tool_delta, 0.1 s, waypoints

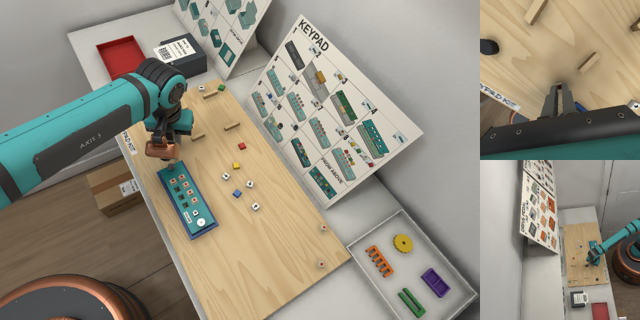R -132 676 421, 1 100 0, 100 -1 -7, 9. Camera 721, 6 87 48, 100 -7 0

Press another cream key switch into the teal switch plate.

R499501500500500499501
